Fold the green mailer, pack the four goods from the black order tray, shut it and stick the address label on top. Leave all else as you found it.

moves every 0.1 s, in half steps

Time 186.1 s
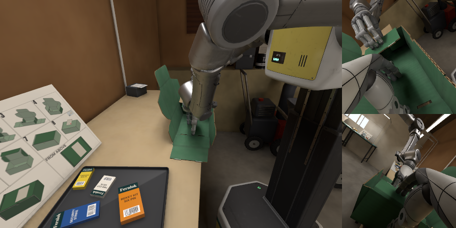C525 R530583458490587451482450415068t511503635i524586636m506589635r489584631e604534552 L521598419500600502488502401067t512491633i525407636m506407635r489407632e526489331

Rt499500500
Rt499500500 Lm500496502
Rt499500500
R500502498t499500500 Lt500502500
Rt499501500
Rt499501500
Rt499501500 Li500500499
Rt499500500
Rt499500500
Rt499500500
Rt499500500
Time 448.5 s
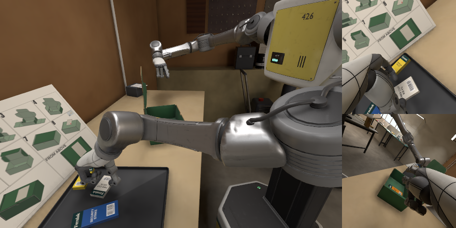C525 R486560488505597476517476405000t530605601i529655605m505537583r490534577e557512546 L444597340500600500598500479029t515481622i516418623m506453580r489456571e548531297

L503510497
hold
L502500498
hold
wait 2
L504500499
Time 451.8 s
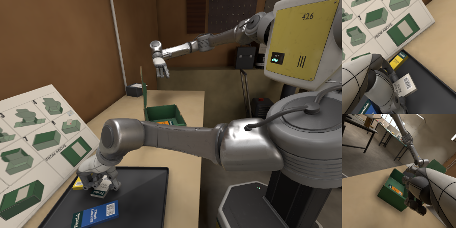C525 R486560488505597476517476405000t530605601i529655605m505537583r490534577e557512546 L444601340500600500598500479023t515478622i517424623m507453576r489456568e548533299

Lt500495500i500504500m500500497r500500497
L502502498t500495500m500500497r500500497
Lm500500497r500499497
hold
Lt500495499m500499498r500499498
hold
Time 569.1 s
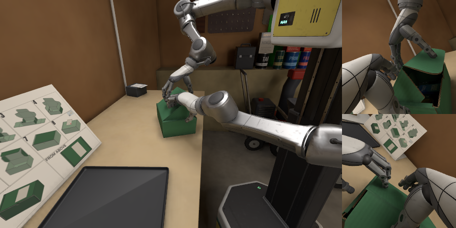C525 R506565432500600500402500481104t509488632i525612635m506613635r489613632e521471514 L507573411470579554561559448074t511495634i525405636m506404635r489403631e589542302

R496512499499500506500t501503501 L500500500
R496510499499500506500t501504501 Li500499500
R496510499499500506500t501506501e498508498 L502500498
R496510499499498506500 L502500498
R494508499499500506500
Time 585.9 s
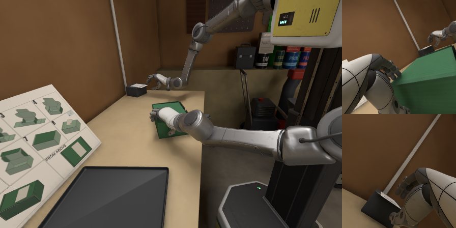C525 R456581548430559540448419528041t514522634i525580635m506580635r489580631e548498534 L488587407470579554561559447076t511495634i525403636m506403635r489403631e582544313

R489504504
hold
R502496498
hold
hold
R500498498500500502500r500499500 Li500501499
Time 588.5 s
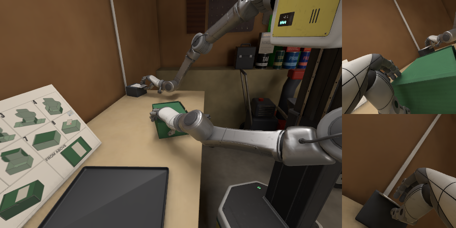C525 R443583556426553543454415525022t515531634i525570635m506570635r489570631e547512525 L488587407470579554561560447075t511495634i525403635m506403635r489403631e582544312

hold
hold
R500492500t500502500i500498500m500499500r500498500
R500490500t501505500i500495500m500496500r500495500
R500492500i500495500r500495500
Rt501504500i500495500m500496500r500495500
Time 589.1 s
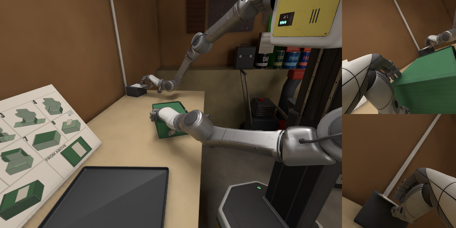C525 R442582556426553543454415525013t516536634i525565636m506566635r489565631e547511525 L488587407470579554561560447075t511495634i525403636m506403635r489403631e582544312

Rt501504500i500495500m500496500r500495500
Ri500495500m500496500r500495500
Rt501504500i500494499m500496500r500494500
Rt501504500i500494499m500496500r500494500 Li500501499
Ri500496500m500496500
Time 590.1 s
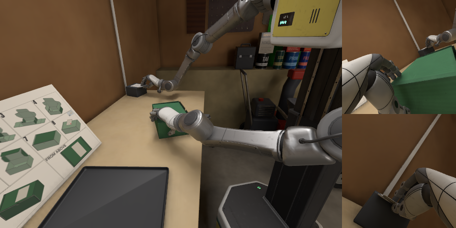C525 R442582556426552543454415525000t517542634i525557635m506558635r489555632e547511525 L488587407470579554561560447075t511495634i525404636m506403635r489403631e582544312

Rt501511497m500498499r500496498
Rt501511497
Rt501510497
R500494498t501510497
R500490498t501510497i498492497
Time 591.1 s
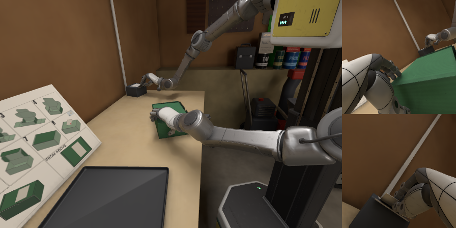C525 R441578557426553543454415525000t517544634i525555635m507557635r489553631e546509527 L488587407470579554561560447075t511495634i525403636m506403635r489403631e582544312

R498486500t500509497 Li499500500
R498486500t500509497
R498486500t500509497 Li500500499
R498486500t500509497
R498484500t500509497m500498499
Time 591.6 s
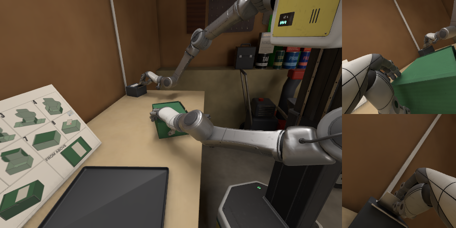C525 R440576557426553543454415525000t517544634i525556635m507557635r489551631e546506528 L488587407470579554561560447075t511495634i525403635m506403635r489403631e582544312

R498486500t500509497 Li500500501
Rt500509497
Rt500508497
Rt500508497
Rt500508497
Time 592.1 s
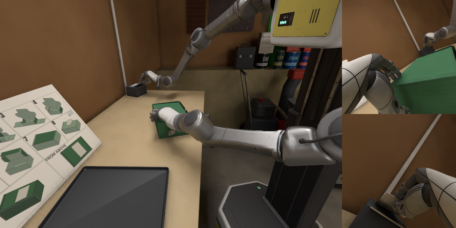C525 R440575557426553543454415525000t517544634i525555635m507557635r489551631e546505529 L488587407470579554561560447075t511495634i525403636m506403635r489403631e582544312

R502494498t500508497
R502490500t500508497
R500484502t500508497 Li500500499
R498478502t499508498
R498476502t499508498
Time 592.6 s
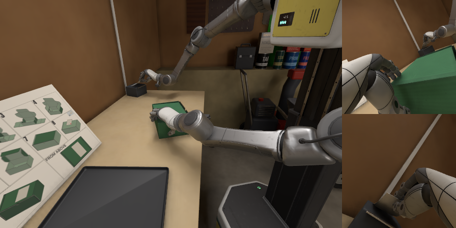C525 R439571558427553543454415525000t517544634i525555635m507557635r489551630e546503530 L488587407470579554561560447075t511495634i525403635m506403635r489403631e582544312

R498474500t499509498
R500472500t499509497 Li500500501
R502470500t499508497
R502470500t499508497
R502468498t499508497
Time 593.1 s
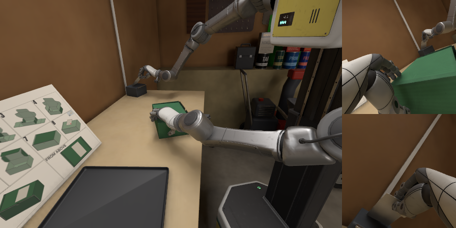C525 R438565559427553543454415525000t517544634i525555635m507558635r489551630e547498534 L488587407470579554561560447076t511495634i525403636m506403635r489403631e582544312

R505468495t499508497
R507470495t499508497
R510472494t499508497
R512474492t499508497 Li500501499
R512478490t499508497
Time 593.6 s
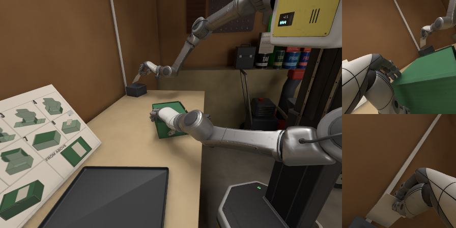C525 R440558557427553543453415525000t517544634i525555635m507558635r489551630e549491538 L488587407470579554561560447075t511495634i525403635m506403635r489403631e582544312

R512482492t499508497
R510488494t499508497
Rt499508497 Li500500501
Rt499508498
Rt499508498
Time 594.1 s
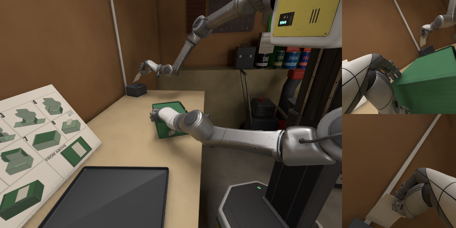C525 R441556557426553543454415525000t517543634i525555635m507558635r489551630e550489539 L488587407470579554561560447075t511495634i525403636m506403635r489403631e582544312

Rt499508497m499497498
R506496493t499508497 L502496498
R512496482500498500500t499508497 L500488498498502500500
R521494470500494500500t499508498 L500478498494504499500
R528494457500492502500t499508497 L503470497492506498500
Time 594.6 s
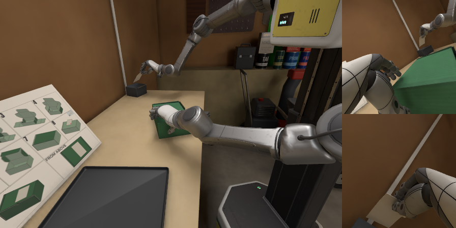C525 R444556553426553541453415524000t517543634i525555635m506557634r489551630e551488541 L488585407471580553560558445075t511495634i525404636m506403635r489403631e579541310

R532494448500490502500t498508497e505488507 L505466495493508496500
R537494445500488500500t498508497 L505472495491510496500
R539494443500488500500t498508497 L503480497489510495500
R539494443500488500500t498508497m500498499 L504484501489510495500
R537494443500488500500t498508497 L504488501489508495500
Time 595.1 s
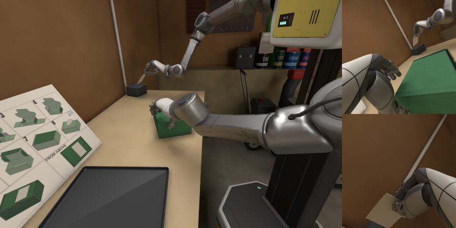C525 R453555538422553534451415519000t517543634i525555635m506557634r489551630e554484544 L488579407478585547557551435075t511495634i525404636m506403635r489403631e566528301

R535496442500488500500t498508497e502494500 L504490499489508495500
R535496442500488502500t498508497 L506490499489510495500
R538494441500488502500t498508497 L504490499489510495500
R538496439500488500500t498508497 L504492499489510495500
R536494438500488500500t498508498 L504490499489510495500
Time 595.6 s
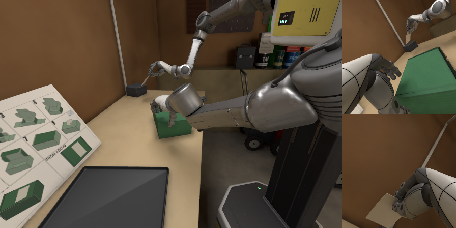C525 R464554520418553524449415514000t517543634i525555635m506557634r489551630e556483545 L490577407486591538553540425075t511495634i525404636m506403635r489403631e555513300

R534496438500488500500t498508498e494502499 L506490501489508495500
R532496440500486500500t498508497 L504490501489508495500
R530498439500486500500t497508497 L502490498489510495500
R529498437500486500500t497508497 L504490499489510495500
R529500435500486502500t497508497e490512490 L506492499487508495500
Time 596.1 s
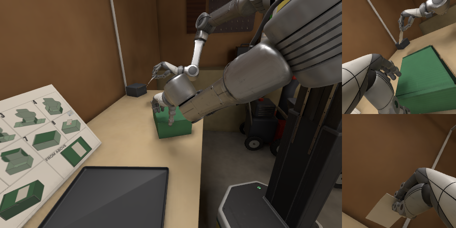C525 R471554505417553515448415508000t517543634i525555635m506557634r489551630e556484545 L490575407492595531548530418075t511495634i525404636m506403635r489403631e544499302

R529500435500486502500t497508497 L504490499487510495500
R527500434500488500500t497508497 L504490499489510495500
R525500434500488500500t497508497 L506492499489510495500
R527496434498486500500t497508497e486512489 L504490499489508495500
R529496437498486500500t497508497 L504490501489508495500
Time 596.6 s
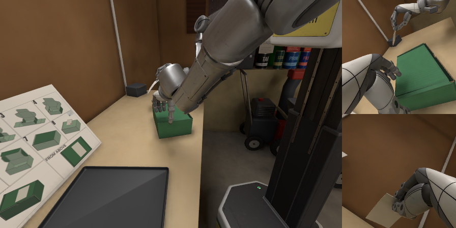C525 R479554485415553503447415502000t517543634i525555635m506557634r489551630e553488542 L491573406499598519542518411075t511495634i525404636m506403635r489403631e536484308

R529496437500486500500t497508497 L506490501489510495500
R530498437500486500500t497508497 L504490501489510495500
R531500435500486500500t497508497e485520482 L504490501489508495500
R529500435500486500500t497508498 L506490501487508495500
R527500432500488500500t497508498 L504490501487510495500
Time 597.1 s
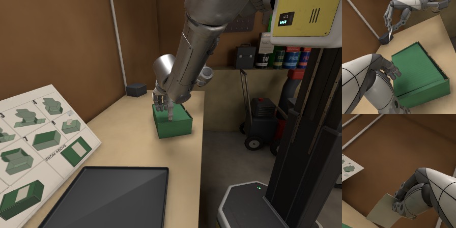C525 R487554468416553493447415495000t517543634i525555635m506557634r489551630e551493538 L492571406505600508534506406075t511495634i525404636m506403635r489403631e530470317

R525502434500488500500t497508497e481526477 L504490501489510495500
R523502433500488502500t497508497 L504490499488508497500
R519504433500490500500t497508497 L506492499489508495500
R517506434500492500500t497508497e481530467 L504492499489508495500
R517508440498492500500t497508497 L506494501491508496500
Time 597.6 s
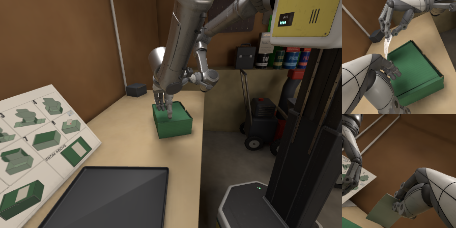C525 R492556450416553486448415490000t517543634i525555635m506557634r489551630e546502531 L493570406509600497527495404075t511495634i525404636m506403635r489403631e527459328

R515506450498492500500t497508497 L506494501490506498500
R511504459500494500500t497508497 L504496499492506498500
R509500471500496500500t497508497 L504496499
Rt497508497i499493497 L504496499498502500500
Rt497508497
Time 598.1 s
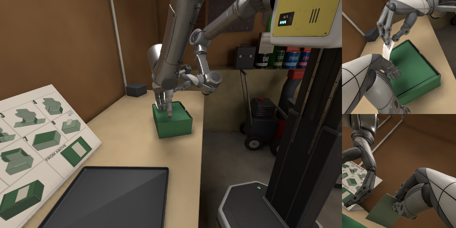C525 R494557442417553482448415489000t517543634i525554635m506557634r489551630e544506527 L493569406510599492523490403075t511495634i525404636m506403635r489403631e526455334

Rt497508498i499494498
Rt497509497
Rt497509497
Rt497509497
Rt497509497
Rt497509497
R502500498t497509497
Rt497509497
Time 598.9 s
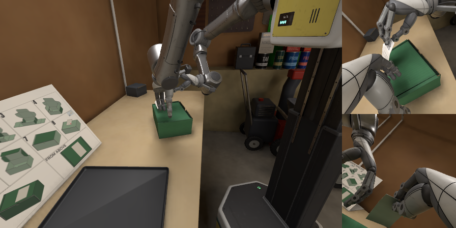C525 R494557442417553482448415489000t517543634i525554635m506557634r489551630e544506527 L493569406510599492523490403075t511495634i525404636m506403635r489403631e526455335

Rt497509497
Rt497509497
Rt497509497
Rt497509497
R505500497t497509497
R507502495502498500500t497509497i498494497e493498494
R507506495t497509497
R507510495t497509497
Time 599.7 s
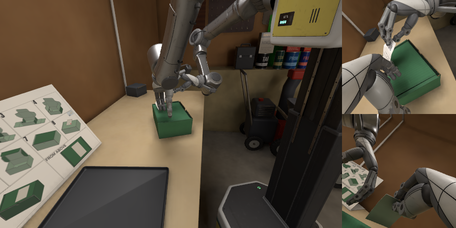C525 R495558442417553482449415488000t517543634i525554635m506557634r489551630e544506526 L493569406510599492523490403075t511495634i525404636m506403635r489403631e526455335

R507512497t497508497
R505512497t497508497
R502512498t497508497
R502512498t497508497
R504512499t497508497
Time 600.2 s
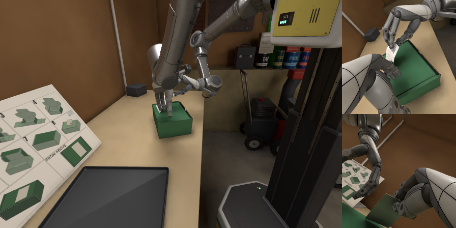C525 R495562442417553482449415488000t517543634i525554635m506557634r489551630e545509525 L493569406510599492523490403075t511495634i525404636m506403635r489403631e526455335

R509510498t497508497
R513510499t497508497
R514512501t497508497
R514514501t497509498
R514514501t497509498e499508494
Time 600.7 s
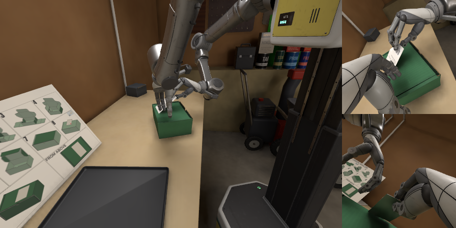C525 R498566442417553482449415488000t517543634i525554635m506557634r489551630e546512524 L493569406510599492523490403075t511495634i525404636m506403635r489403631e526455335

R514514501t497509497
R514514501t497508497
R512516503t497508497i498493497
R510516502t497508497
R510516500t497508497
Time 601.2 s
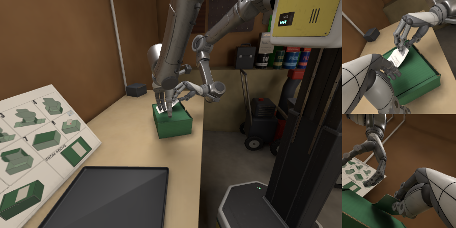C525 R500571443417553482449415488000t517543634i524555635m506558634r489551630e548514523 L493569406510599492523490403075t511495634i525404636m506403635r489403631e526455335

R511516498t497508497
R509516498t497508497
R508514500t497508497
R508512500t497508497
R504508499t497508497
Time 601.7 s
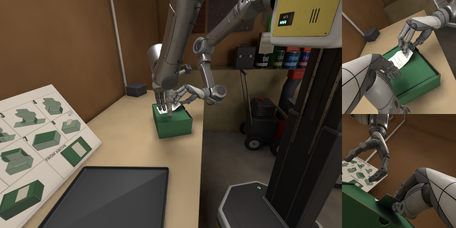C525 R502575443417553482449415488000t517543634i524554635m506558634r489551630e549517522 L493569406510599492523490403075t511495634i525404636m506403635r489403631e526455335

R502504498t497509497
Rt497509497
Rt497509497
Rt497509497
Rt497509497
Rt497509497i499494498 L501500504
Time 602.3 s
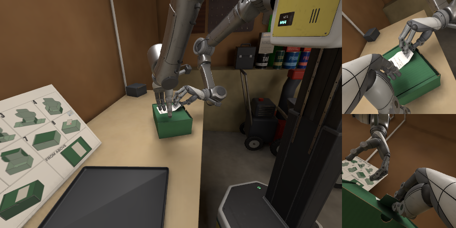C525 R502576443417553482449415488000t517543634i524554635m506558634r489551630e550518522 L493569406510599492523490403075t511495634i525404636m506403635r489403631e526455335

Rt497509497 L501500513
Rt496508497 L501500521502500500500
Rt496509497 L500500529
Rt497509497 L499502533502498502500
Rt496509497 L498502536
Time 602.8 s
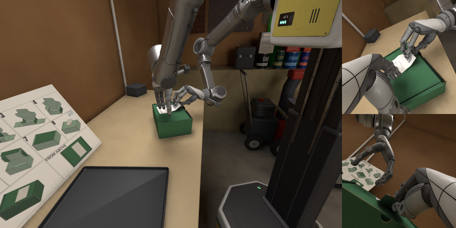C525 R502576443417553482448415488000t517543634i524554635m506558634r489551630e550518522 L493570412510599493523491403075t511495634i525404636m506403635r489403631e525457340

Rt496509497 L500504539
Rt496509497 L498506536
Rt496509497 L498508534502500502500
Rt496509497 L498512534
R503498497t496509497 L499512533
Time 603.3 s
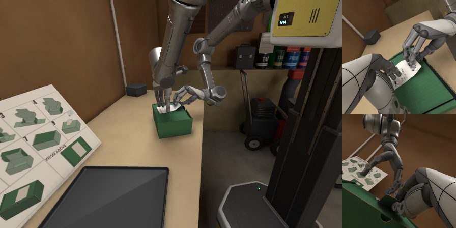C525 R502576443417553482448415488000t517543634i524554635m506558634r489551630e550518522 L491572423509599494524492403075t511495634i525404636m506403635r489403631e525460349

Rt496509497 L500512529
Rt496509497 L500510518
Rt496509497 L500510508
Rt496509497 L502506502
Rt496509497
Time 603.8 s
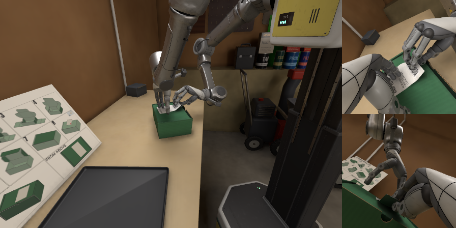C525 R502576443417553482448415488000t517543634i525555635m506558634r489551630e550518522 L490576428509599494524492403075t511495634i525404636m506403635r489403631e525464354

Rt496509497
Rt496509497
Rt496509497
Rt496509497 L502500498
Rt496509497 L502504498
Rt496509497 L502506498
Rt496509497 L503504497
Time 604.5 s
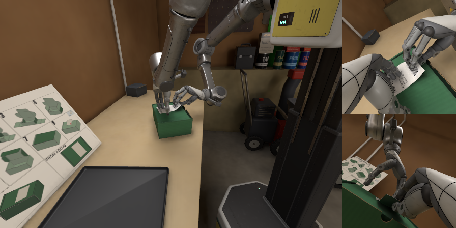C525 R502576443417553482448415488000t517543634i525555635m506558634r489551630e550518522 L490577428509599494524492403075t511495634i525404636m506403635r489403631e525465354

Rt496509497 L502504498
Rt496509497 L504504499
Rt496509497 L504504499
Rt496509497
Rt496509497 L502498498
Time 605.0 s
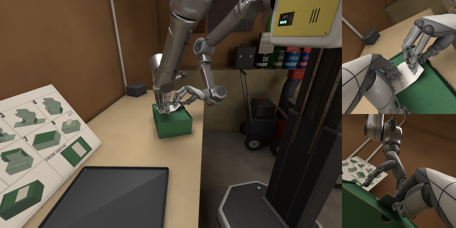C525 R502576443417553482449415488000t517543634i525555635m506557634r489551631e550518522 L490577428509599495524493403075t511495634i525404636m506404635r489403631e525466353

Rt496509497 Lm501499501
Rt496509497
Rt496509497
Rt496509497 L505498497m500499500
Rt496509497
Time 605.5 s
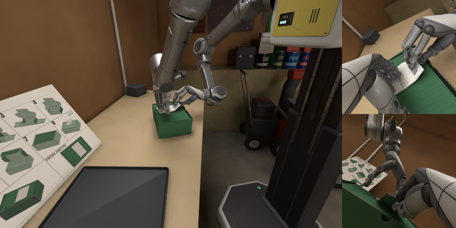C525 R502576443417553482448415488000t517543634i525555635m506557634r489551631e550518522 L490577428509599494524492403075t511495634i525404636m507403636r489403631e525466354

Rt498505499i499496499m500499500 Lm500499500
R502496498t500501500i500499500m500499500 L502500498
Rt500499500i500501500m500501500r500501500
R500494498 L503502497
R502494498t500499500i500501500m500502500r500502500
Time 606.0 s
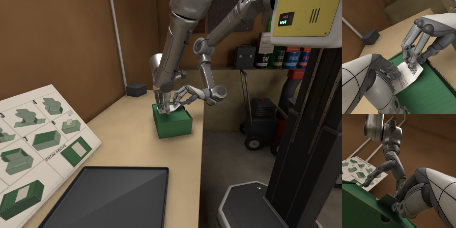C525 R502576443417553482449415488000t517542634i525556636m506558634r489552630e550518522 L490577428509599494524492403075t511495634i525404636m507403635r489403631e525466354

R504494499t500499500i500502500m500502500r500502500
R508492500t499496499i500505500m500505500r500505500
R512492501t499491499i500512500m500509500r500512501
R518494502t498489499i500512500m500509501r500510500
R524494503t498490499i500508500r500510500 Lm499500500
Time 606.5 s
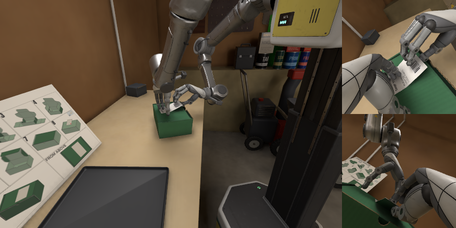C525 R504575443417553482448415488018t516532634i525567635m506567635r489563631e550517523 L490578428509599494524492403075t511495634i525403636m507403635r489403631e525466353

R528496504t499493500r500507500
R532496505
R534496504t500499500
R532494503t500502500e505500503
R528492504t500503500
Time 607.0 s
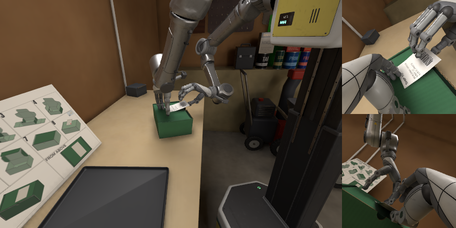C525 R511574445417553482448415488027t515526634i525570635m506569635r489570631e553518525 L490578428509599494524492403075t511495634i525404636m506403635r489403631e525466353

R524494503t500503501
R520494502t500503501
R516496502m500501500
R510498500t500502500 Lm500499501
R504498499
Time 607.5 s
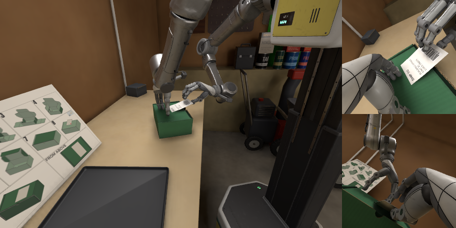C525 R517573446417553482448415488023t515530635i525570635m506570635r489570631e555518526 L490578428509599494524492403075t511495634i525404636m506403635r489403631e525466354

hold
hold
R502502498t500501500i500497500m500497500r500498500 L503490497t499504500i500496500m501495501r500496500
R504504499i500495500m500495500r500496500 L504480491t499507500i500493500m501491501r500492500
R506504499i500495500m500495500 L506478481t498509500i500490500m500490500r500490500
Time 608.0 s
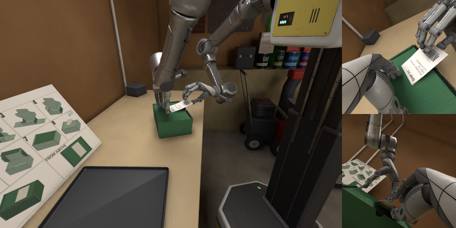C525 R517573446417553482449415488020t515531634i525567636m506567635r489568631e556519526 L490576428509599494524492403084t511499634i525399636m507398636r488399631e525464353

R506502499i500495500m500495500r500496500 L511484470t498510500i500490500m500491499r500490500
R507502497i500495500m500495500r500496500 L513488460t499508499m500492499r500493500
Ri500494500m500495500r500496500 L510490453i500496499m500495499r500495500
Ri500494500m500495500r500496500 L511492451
R502500498i500494500m500495500r500496500 L513494452
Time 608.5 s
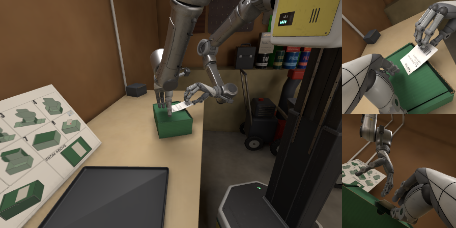C525 R517574446417553482449415488011t515531635i525558636m506559635r489562631e556519526 L493573417508599494524492403104t509509633i525388635m507387635r488387631e525460342

Rt500503500i500499500m501500500r500495500 L513494452
Rt501507498i499498498m500500499r500493500 L513492452
Rt501509498i499498498 L512494456
Rt501508498i500497499m500498499r500496500 L511496461
Rt500505499r500497500 L509496471
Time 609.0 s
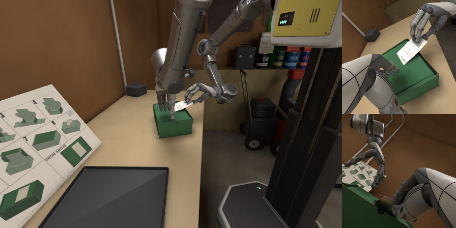C525 R517574446417553482449415488000t517540633i524554634m506557634r489553631e556519526 L495572405508599494524492403104t509510633i525388635m507387635r488387631e526458331

Rt500502500 L506496481
Ri499498499m500499500 L505498489
Rt500503499m500498500
Rt500503499i500498499
hold
